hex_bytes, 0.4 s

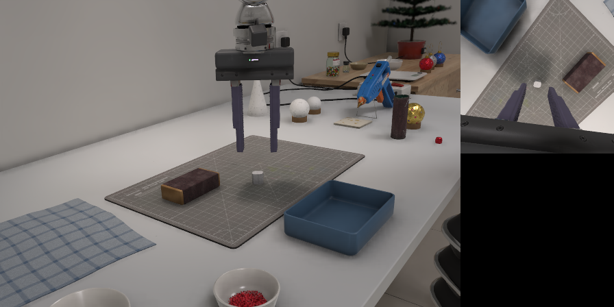R 37 236 737, 0 100 0, -99 0 14, 48. Camera 314, -2 32 95, 100 5 0

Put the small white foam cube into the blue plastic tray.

7E381D8328187F67EB9FF
